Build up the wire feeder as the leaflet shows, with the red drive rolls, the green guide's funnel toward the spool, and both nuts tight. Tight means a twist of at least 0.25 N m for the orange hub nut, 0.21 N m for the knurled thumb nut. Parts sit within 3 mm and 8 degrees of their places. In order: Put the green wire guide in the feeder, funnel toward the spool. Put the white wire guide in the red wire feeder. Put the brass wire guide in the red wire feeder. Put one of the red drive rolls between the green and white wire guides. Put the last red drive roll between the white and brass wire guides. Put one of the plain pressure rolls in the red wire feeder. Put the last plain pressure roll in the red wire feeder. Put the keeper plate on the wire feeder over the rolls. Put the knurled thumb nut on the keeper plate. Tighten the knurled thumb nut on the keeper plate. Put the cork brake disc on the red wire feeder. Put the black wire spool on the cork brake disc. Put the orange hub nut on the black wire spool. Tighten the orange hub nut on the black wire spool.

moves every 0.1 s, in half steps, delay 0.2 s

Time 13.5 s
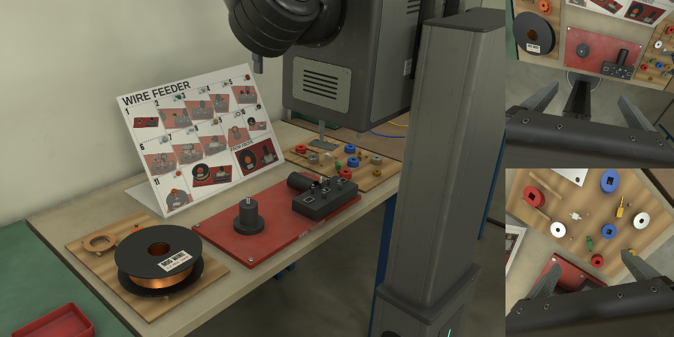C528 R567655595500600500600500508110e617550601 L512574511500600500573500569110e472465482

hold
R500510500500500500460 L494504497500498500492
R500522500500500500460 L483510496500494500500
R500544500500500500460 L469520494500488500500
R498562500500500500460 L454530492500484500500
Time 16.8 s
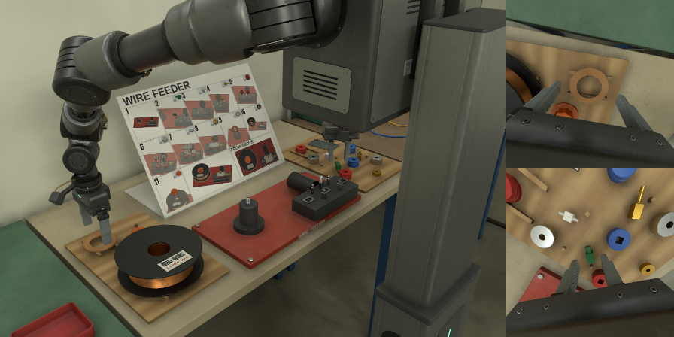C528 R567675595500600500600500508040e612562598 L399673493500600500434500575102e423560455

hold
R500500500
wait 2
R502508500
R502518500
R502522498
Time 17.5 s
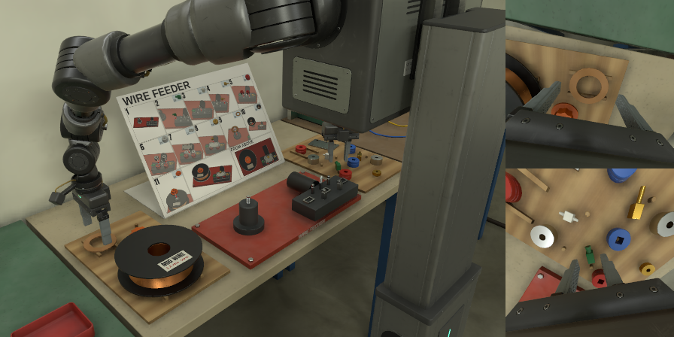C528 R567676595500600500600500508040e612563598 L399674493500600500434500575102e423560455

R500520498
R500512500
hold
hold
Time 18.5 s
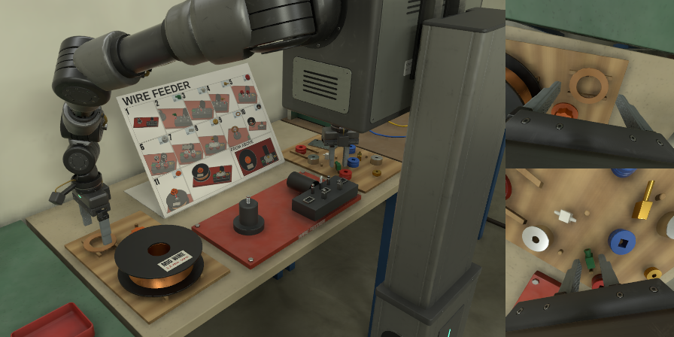C528 R567680595500600500600500508018e610565597 L399674493500600500434500575102e423560455

hold
hold
R500492500
R500480500500498500500
R497462492500492500500
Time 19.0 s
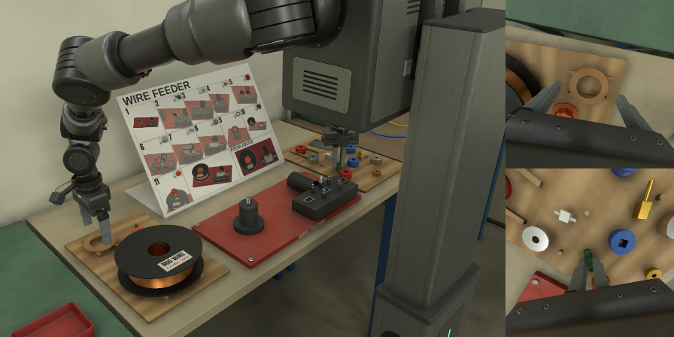C528 R567679595500600500600500508013e611565597 L399674493500600500434500575102e423560455

R494444483500484500500e506462513
R486426470500472500500
R480418460500462500500
R474424445498448500500
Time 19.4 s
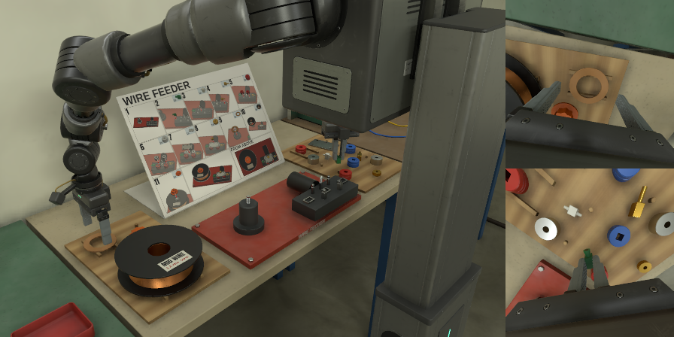C528 R566666590500600500597500523013e612558599 L399673493500600500434500575102e423560455

R470438431498436498500
R462460418500424498500
R455480411500416500500
R453494406500412500500e407514497
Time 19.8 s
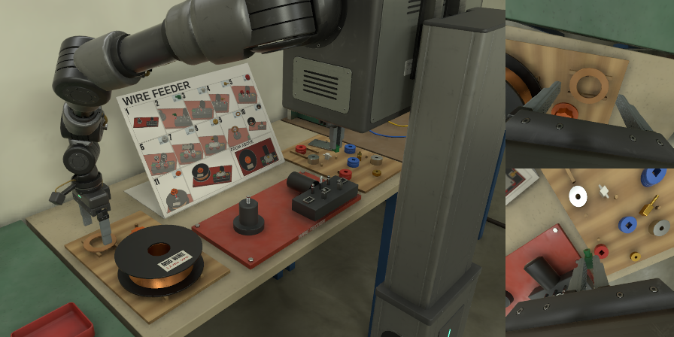C528 R559655576500600500576500565013e607553601 L399673493500600500434500575102e423560455

R452500404500412500500 L500500500
R454500403500412500500
R456498403498412498500
R457496407498412500500
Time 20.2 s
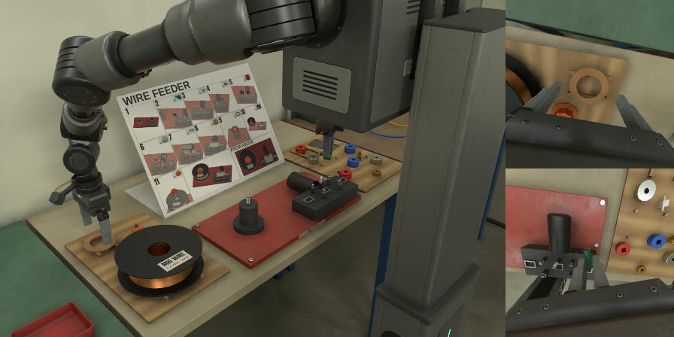C528 R551655558500600500530500595013e587557599 L399674493500600500434500575102e423560455

R455498411500412500500
R458500415500418500500e391512455
R461500423500426500500
R467508434500438500500
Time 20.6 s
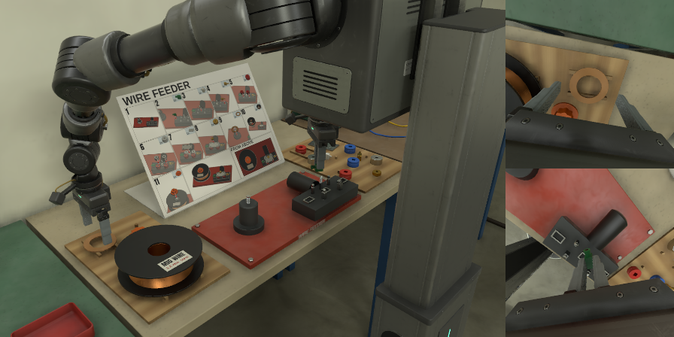C528 R541654538500600500463500593013e564561591 L399673493500600500434500575102e423560455

R475518447500450500500
R485536464500464500500
R491550475498474500500
R496546486498486500500
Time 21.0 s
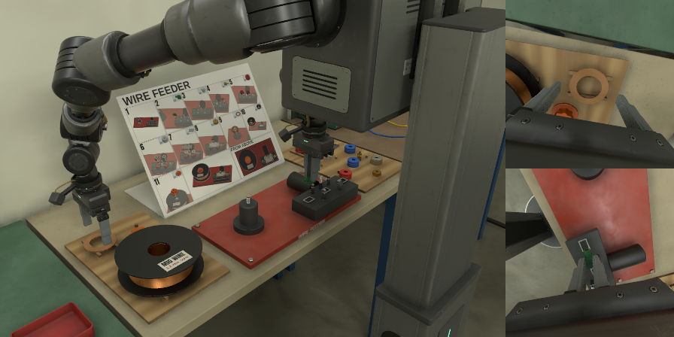C528 R536660528501600500434500575013e552565582 L399674493500600500434500575102e423560456

R499530492500494502500
R500514498
hold
R500500500
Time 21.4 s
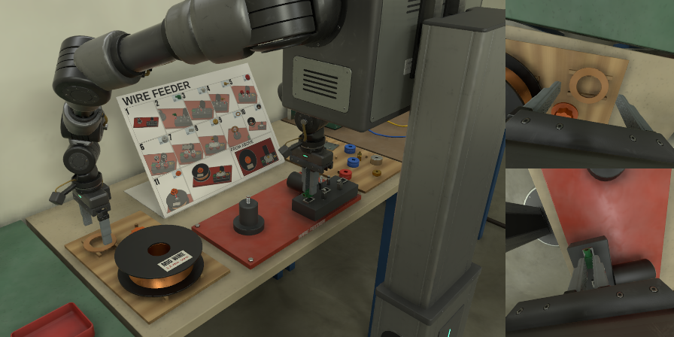C528 R536665526500600500431500572013e553571580 L399674493500600500434500575102e423560456

hold
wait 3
R500504498
R500510498500502500500
R500512498
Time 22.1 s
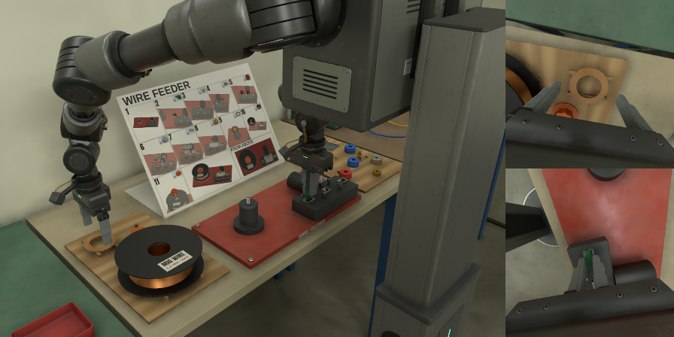C528 R536666526500600500431500572013e553571580 L399674493500600500434500575102e423560456

R500510498
R498506498
hold
R497500496
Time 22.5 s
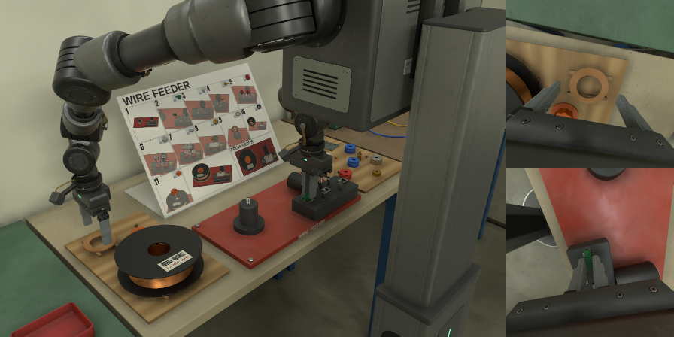C528 R536668526500600500431500573013e553573579 L399674493500600500434500575102e423560456

R499500494
R503500495
R506500497
R504500501
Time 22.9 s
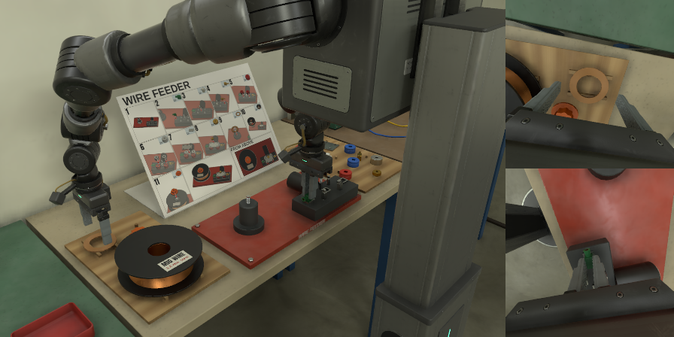C528 R536668526500600501431499573013e553573579 L399674493500600500434500575102e423560456

R501500504
R498500502
R496500499
R500502498
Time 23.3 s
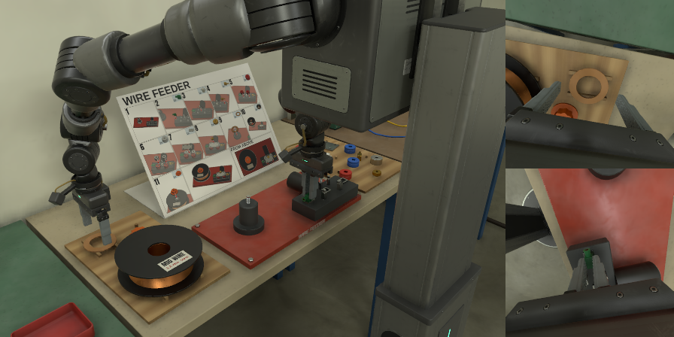C528 R536668526500600500431500573013e554573579 L399673493500600500434500575102e423560455

R502502498
R502506498
R502508498
hold
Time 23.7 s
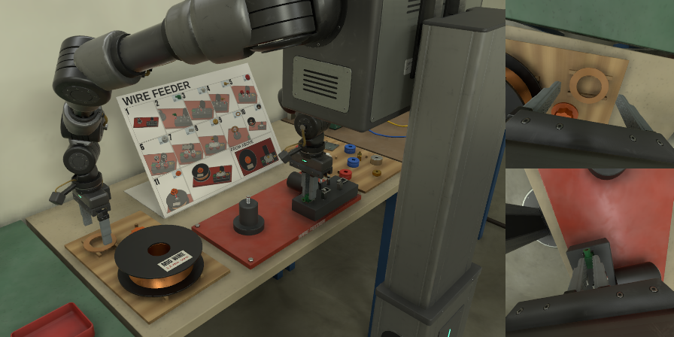C528 R536668526500600500431500573013e553573579 L399674493500600500434500575102e423560456

hold
hold
R502504498498500498514
R502504498498500498511
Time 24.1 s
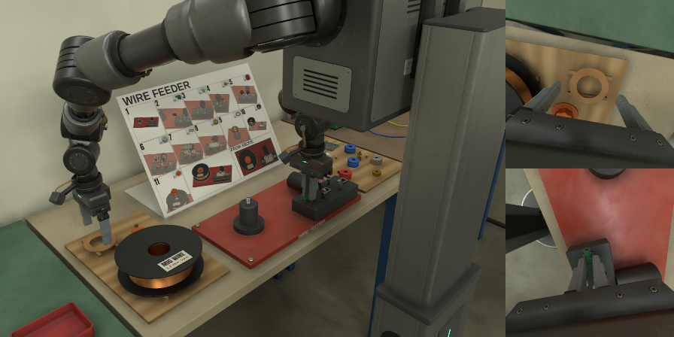C528 R536669526500600500431500573013e553573579 L399674493500600500434500575102e423560456

R502504498500500500500
R500504500
hold
hold
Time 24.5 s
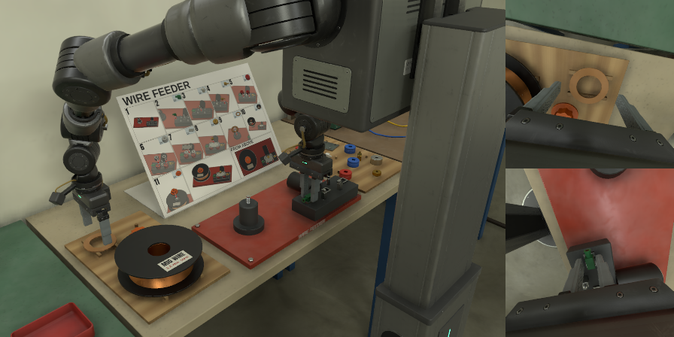C528 R536669526500600500431500573024e553574579 L399674493500600500434500575102e423560456

hold
R500490500
R500476502500502500504
R501456508500506500500
R504446516500512500500
R508450527500524500500
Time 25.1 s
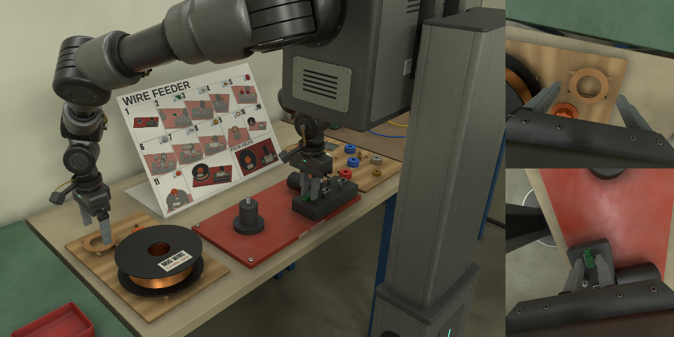C528 R536665526500600500433500574025e553571580 L399674493500600500434500575102e423560455

R511464539500536500500
R516480554500550500500
R519494564500560500500e558478542
R525498579500574498500
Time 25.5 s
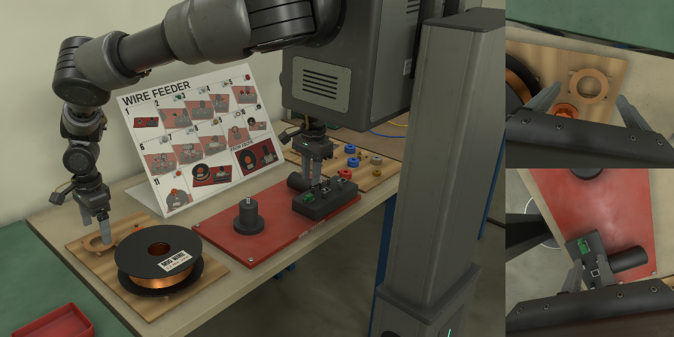C528 R537657532500600500448500585028e558564587 L399674493500600500434500575102e423560456

R529500591500584498500
R531500597500588500500
R531500595500590502500
R531500595500590500500
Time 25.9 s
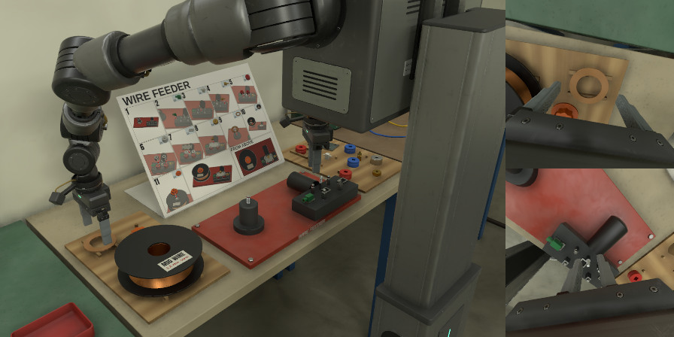C528 R543656552501600500508500600028e576560596 L399674493500600500434500575102e423560455

R529500595500590500500
R528500597500588500500
R530500599502590500500e570480511
R530500597502590500500e557482506
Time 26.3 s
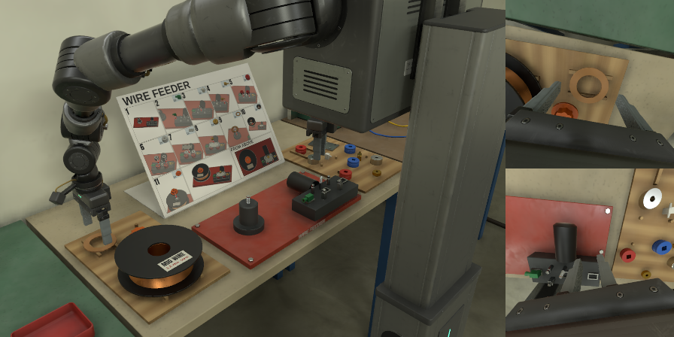C528 R549656572500600499567500574028e594557600 L399673493500600500434500575102e423560455

R528500599502590500500e549486503
R527500595500588500500e545488502
R529500595500588500500
R528504587500582500500
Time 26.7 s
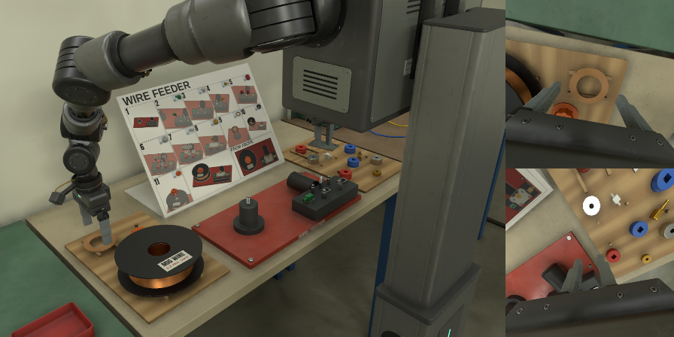C528 R555657592500600500598500520028e605553601 L399674493500600500434500575102e423560455

R527516579500574500500
R521536564502560500500
R518554554502548500500
R511568539502532500500
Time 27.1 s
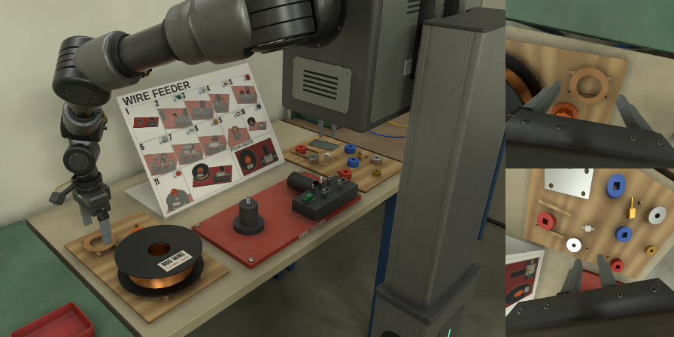C528 R560660608500600499594500467028e609555600 L399673493500600500434500575102e423560455

R506570525500522500500
R502554512500512500500
R501534504
R500516500
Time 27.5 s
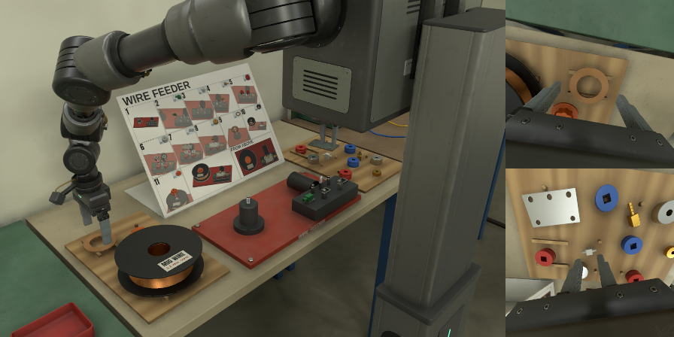C528 R562673614500600499587499450028e605563598 L399674493500600500434500575102e423560455

hold
hold
hold
hold
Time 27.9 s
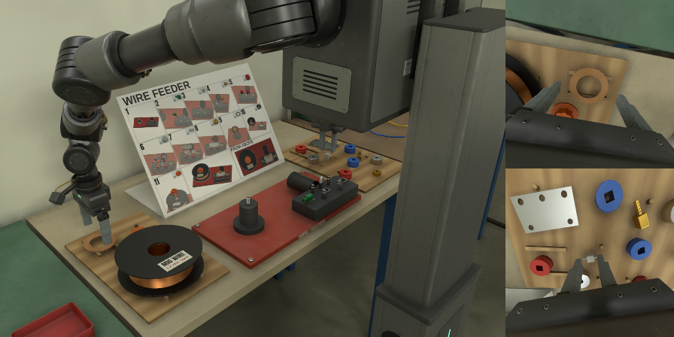C528 R562675614500600499587500450028e604565597 L399673493500600500434500575102e423560455

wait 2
R500506498502502500500
R499512496502504500500
R499516496
R500516500
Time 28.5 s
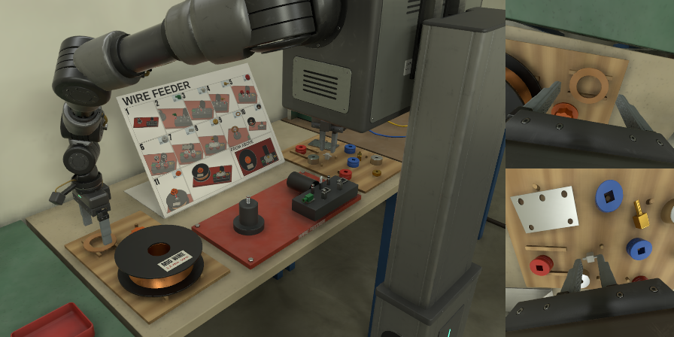C528 R562676614500600500586500449028e604566597 L399674493500600500434500575102e423560455

hold
hold
hold
R500500500500500500472
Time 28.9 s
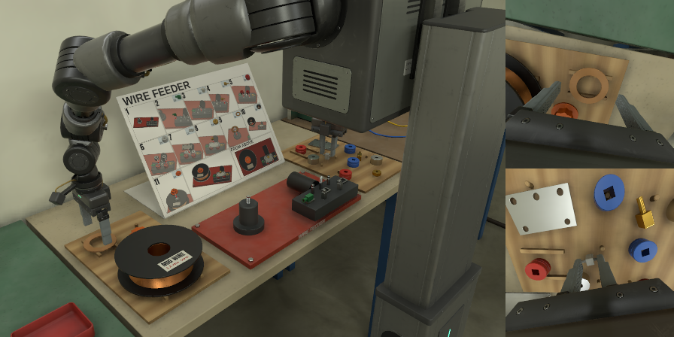C528 R562679614500600500586500449028e603567596 L399674493500600500434500575102e423560455

hold
hold
hold
hold
hold
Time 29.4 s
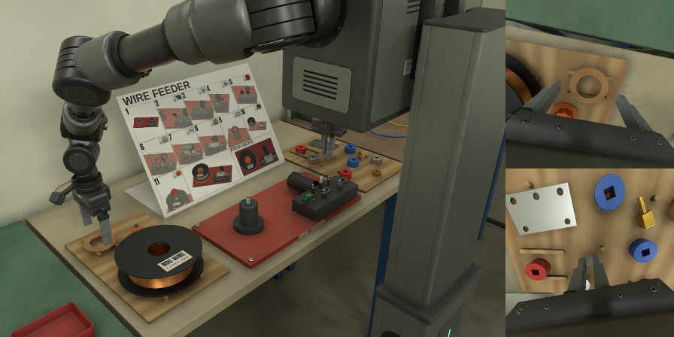C528 R561679614500600500586500449013e603567596 L399674493500600500434500575102e423560455

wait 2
R502490498
R501478496500498500500
R498458488500494500500
R497440476498488500500
R493422461500480500500e527448517
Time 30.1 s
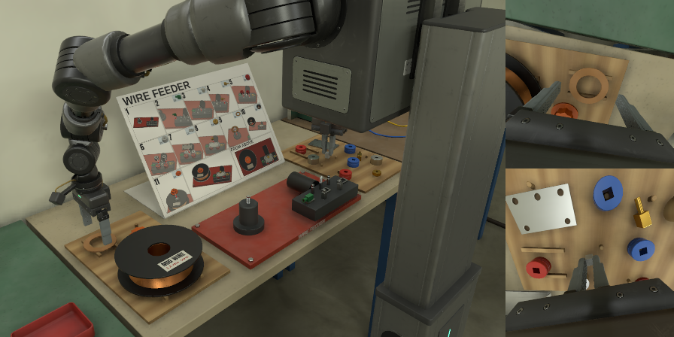C528 R562676614500600500586500450013e605564597 L399674493500600500434500575102e423560455

R490416443500472500500
R485424423498462500500
R481440406498452498500
R481464390500444498500
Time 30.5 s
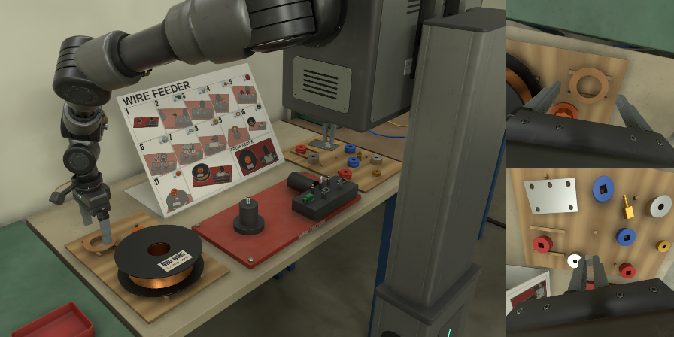C528 R560660604500600501593501464013e610555600 L399674493500600500434500575102e423560455

R481484377500440498500
R481496373498438500500
R476498372498436500500e433522495
R478500372498436500500e418526491
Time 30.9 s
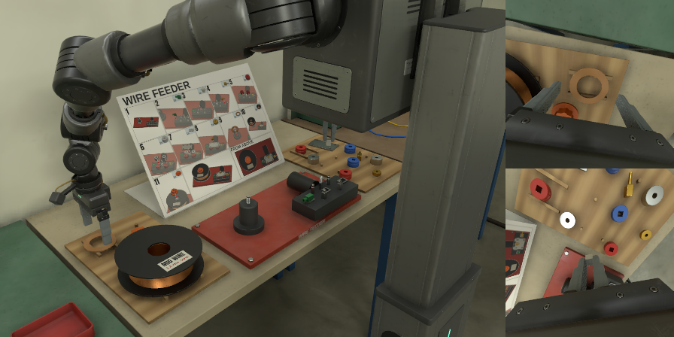C528 R556653582500600501600500503013e605556601 L399674493500600500434500575102e423560455

R479500378500438500500
R482500387500444498500e403528483
R483500405500454498500e396512480
R486508425498462500500e414510476
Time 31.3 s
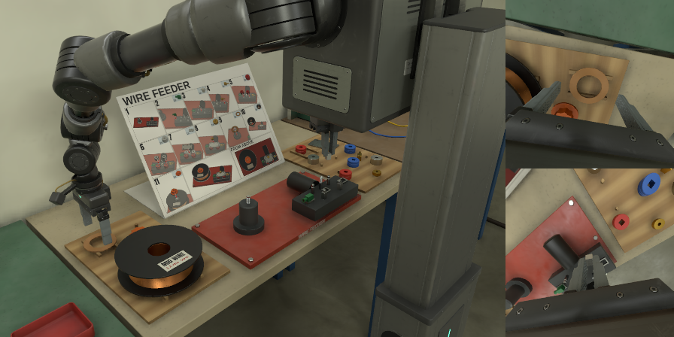C528 R552653553500600500586500550013e587561598 L399674493500600500434500575102e423560455

R490520441500470500500
R494538458500480500500
R496550474500488500500
R499546490
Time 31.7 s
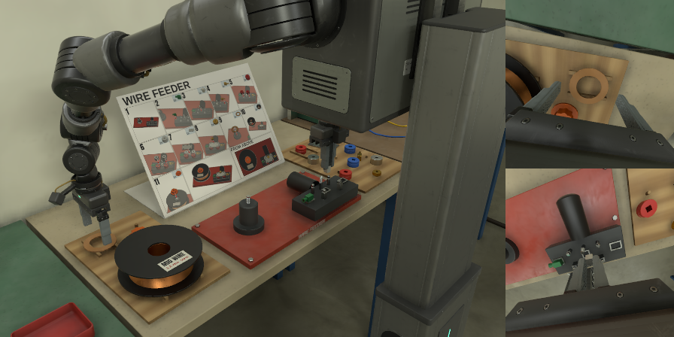C528 R549656541500600500574500567013e573566592 L399674493500600500434500575102e423560455

R500532500
R500516502
hold
hold
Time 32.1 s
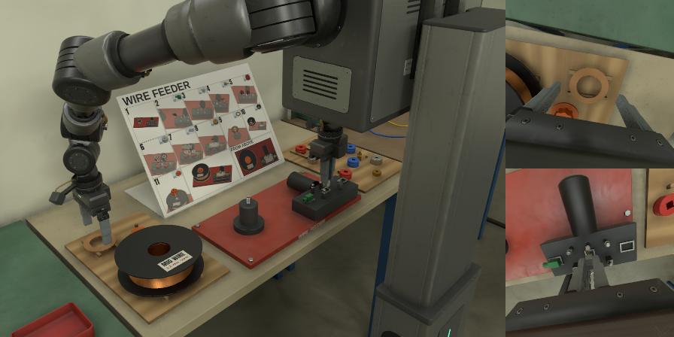C528 R549664539500600500572500570013e574571590 L399673493500600500434500575102e423560455

hold
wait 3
R502504500
R502510498
R502512498
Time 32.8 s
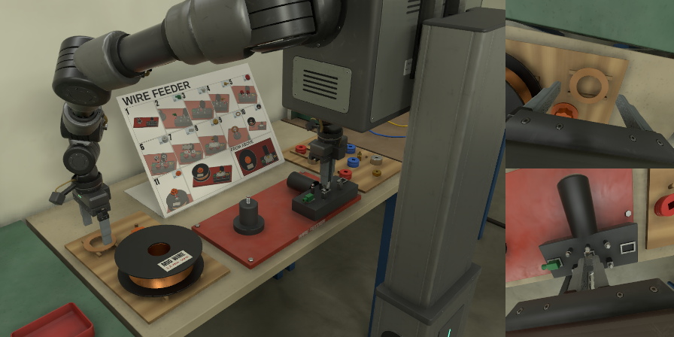C528 R549665539500600500572500570013e574571590 L399674493500600500434500575102e423560455

R500510500
R501506504
R501502504
R496502503
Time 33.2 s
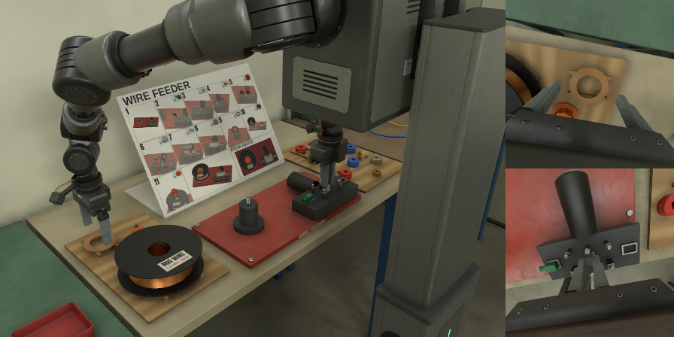C528 R550667539500600500572500570013e575573590 L399673493500600500434500575102e423560455

R494500499
R495500497
R499500494
R503500495
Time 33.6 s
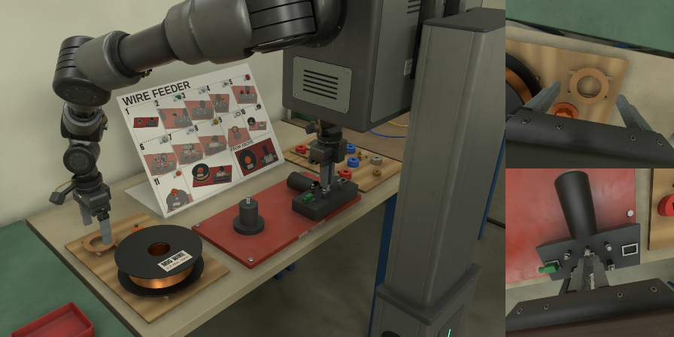C528 R549667539501600500572499570013e575573590 L399673493500600500434500575102e423560455

R506500497498500500500
R502500502
R501500504
R498500500
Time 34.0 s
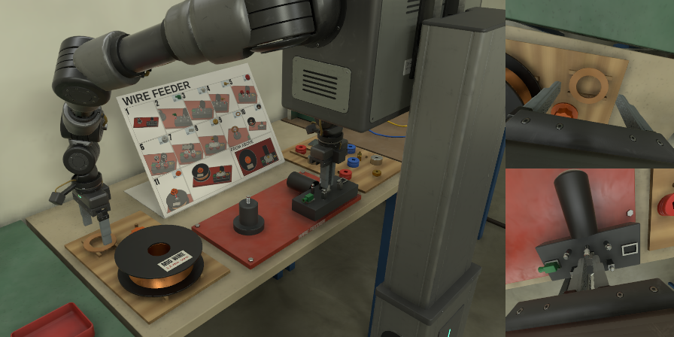C528 R550667539500600500572500570013e576573590 L399674493500600500434500575102e423560455

R498502498
R499504496
R500506498
hold
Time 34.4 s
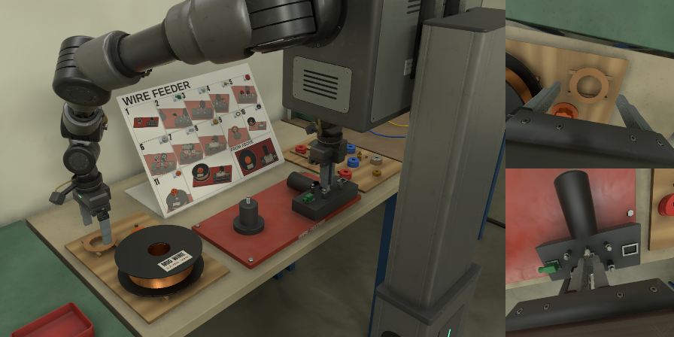C528 R549667539500600500572500570013e575573590 L399674493500600500434500575102e423560455

hold
hold
R500502498500500500514
R500502498500500500510
hold
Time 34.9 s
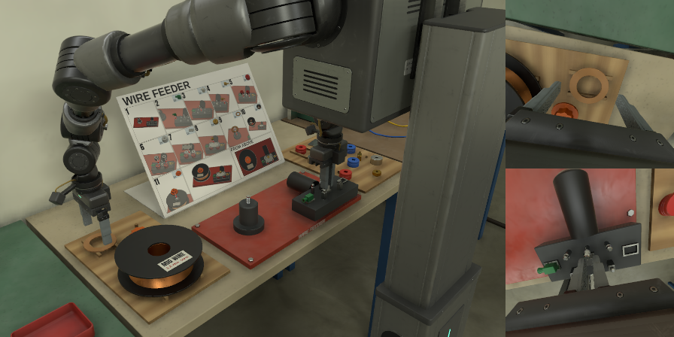C528 R549668539500600500572500570013e575573589 L399673493500600500434500575102e423560455

hold
hold
hold
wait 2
R502492500
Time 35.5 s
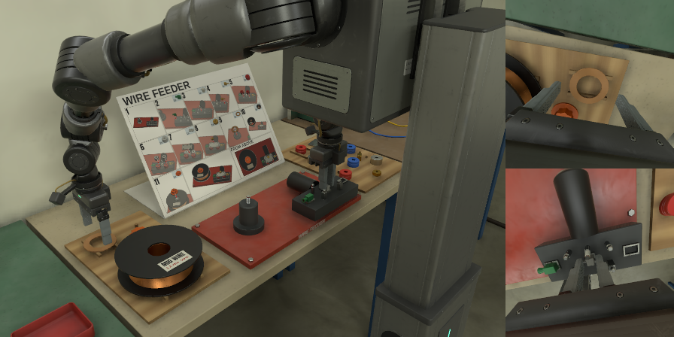C528 R549668539500600500572500570023e575574589 L399674493500600500434500575102e423560455

R502478500500500500515
R502460502500502500500
R505448507500504500500
R513454520500508500500
R519470534500514500500
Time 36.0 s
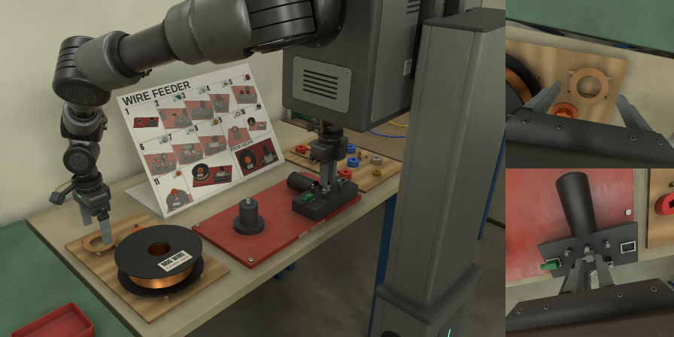C528 R550661540500600500573500569038e574569591 L399674493500600500434500575102e423560455

R531486552500520500500
R538494567500526500500
R546500585500532500500e605466528
R552502596500538500500e614462523
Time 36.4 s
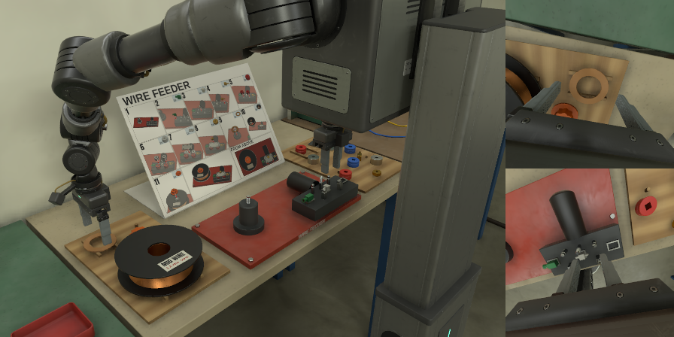C528 R555656549500600500581500558038e586563597 L399674493500600500434500575102e423560455

R559502605500542500500e621460514
R561500609500544500500e620460506
R564500610500544500500e609462497
R559498609500544500500e592466493
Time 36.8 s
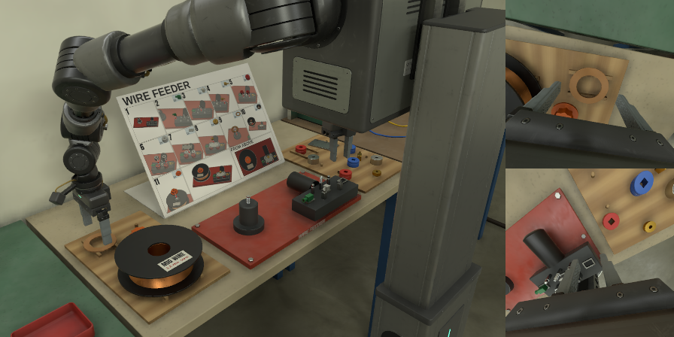C528 R565657567501600500593500536038e610555600 L399673493500600500434500575102e423560455

R560498611500544500500e579472489
R559500609500544500500e565474489
R554504600502540500500
R549514588502536500500
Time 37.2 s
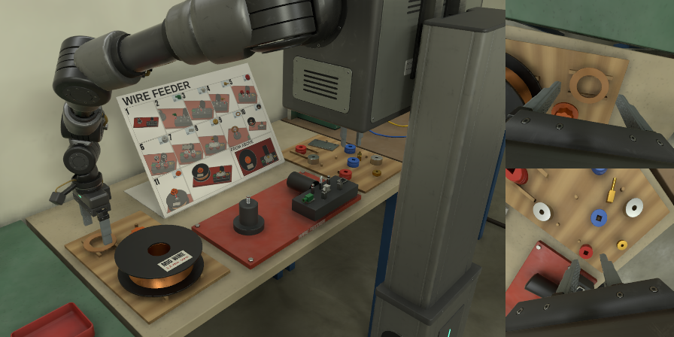C528 R579657593500600499600500502038e627549598 L399673493500600500434500575102e423560455

R538534569500528500500
R530554554500522500500
R518566540502516500500
R512568527502512500500
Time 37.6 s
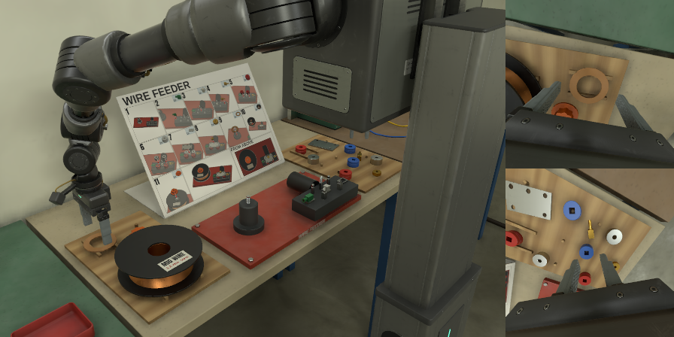C528 R587663609500600499598499480038e629551597 L399673493500600500434500575102e423560455

R506554513
R504534501
R502514498
hold
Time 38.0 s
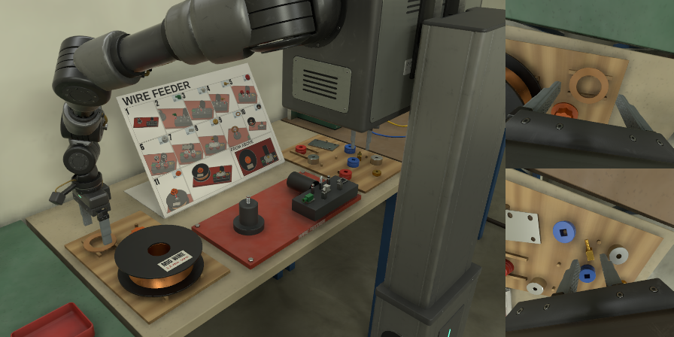C528 R589674612500600499597499475038e625558597 L399674493500600500434500575102e423560455

R500500500
hold
hold
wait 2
R498508500500502500500
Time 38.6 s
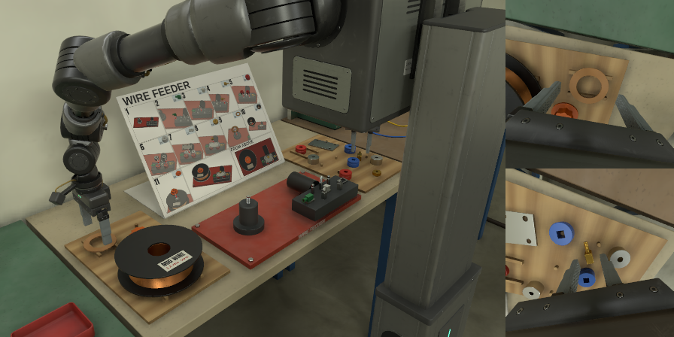C528 R589675612500600500597500475038e625558596 L399674493500600500434500575102e423560455

R498518500500504500500
R498524500
R500522500
hold
hold
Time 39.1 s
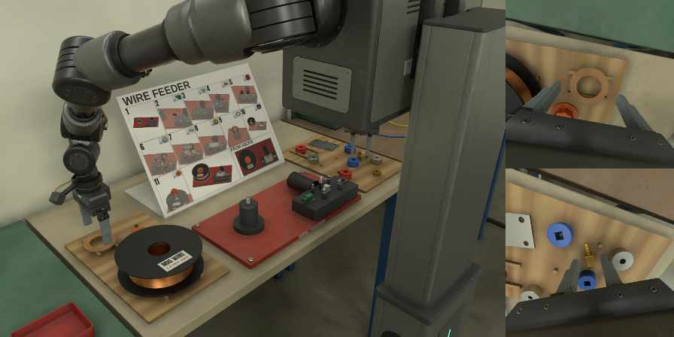C528 R589679612500600500596499473038e623561596 L399674493500600500434500575102e423560455

R502500500
R502500500500500500462
hold
hold
